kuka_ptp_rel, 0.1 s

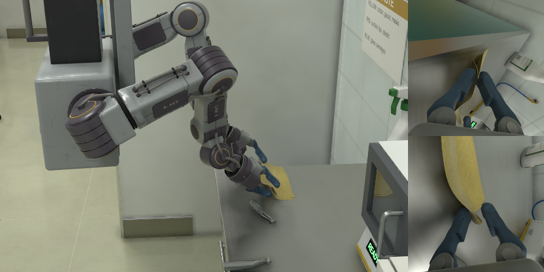R joints 114 -11 38 109 45 43 -65, 440 -35 32, 78 12 -61, 62 -2 78, 16. L joints 122 -8 17 119 14 48 101, 445 108 33, 77 -16 -61, 62 -2 78, 2. Torso joints 532. Base. Camera 121 -1342 773, 11 91 -41, 99 -12 -1

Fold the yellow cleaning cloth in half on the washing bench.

R: PTP_REL {A1 0.44, A2 -0.62, A3 1.64, A4 2.73, A5 3.92, A6 0.95, A7 3.99}
L: PTP_REL {A1 0.22, A2 0.06, A3 0.02, A4 0.17, A5 -0.02, A6 -0.06, A7 -0.01}
L: GRIP(4.7)
